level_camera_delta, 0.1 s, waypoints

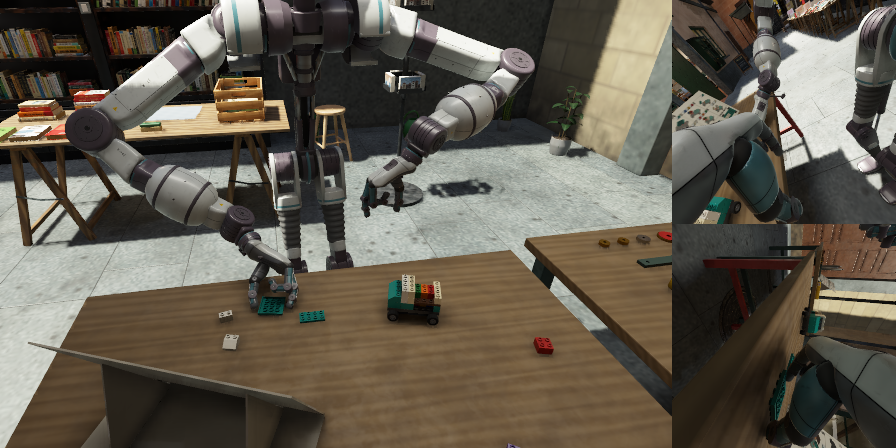R -170 706 780, 0 49 -87, 100 0 0, 48, tips 22 10 153, 22 103 155, 9 55 93. L 135 577 1045, 0 100 0, 95 0 32, 50, tips 21 -10 153, 21 -106 154, 9 -54 93. Base. Camera 723, 0 52 86, 100 1 0

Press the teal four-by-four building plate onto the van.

R499499500500500500488t500507500i500492500m500500499 L500500500500500500499t500500500i501499500m500500500 B500500500
